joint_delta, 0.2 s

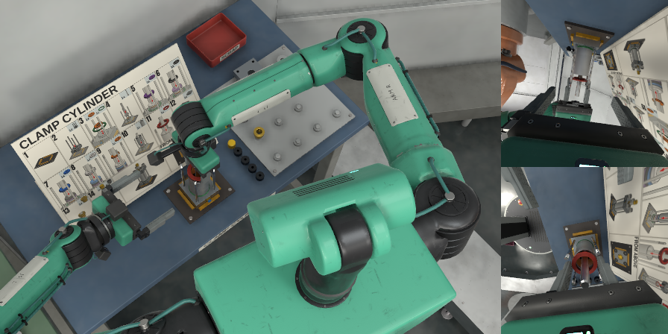R joints 80 17 -99 105 -103 81 -13, 480 16 129, 0 0 -100, 98 21 0, 49. L joints 45 64 -84 115 -5 21 55, 463 134 138, 26 -94 -21, 96 26 0, 110. Torso joints 758. Base. Camera -90 230 1436, 36 -22 -91, -46 -89 4

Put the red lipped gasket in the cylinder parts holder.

R510503508508511509502498 B500500500
